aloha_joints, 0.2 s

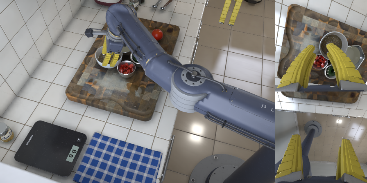R joints 106 50 -69 130 -111 137 -139, 380 -234 352, 0 0 -100, -9 -100 0, 110. L joints 88 -11 -90 38 -131 90 -136, 791 -125 125, 31 -4 -95, 32 -94 14, 34. Camera 516 507 869, 13 -55 -82, -97 -24 1
[1.535, -0.195, -1.564, 0.656, -2.282, 1.572, -2.375, 0.31, 1.851, 0.865, -1.209, 2.267, -1.941, 2.386, -2.431, 1.00]

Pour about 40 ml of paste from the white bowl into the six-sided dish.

[1.518, -0.201, -1.559, 0.635, -2.276, 1.552, -2.379, 0.27, 1.851, 0.865, -1.209, 2.267, -1.941, 2.386, -2.431, 1.00]
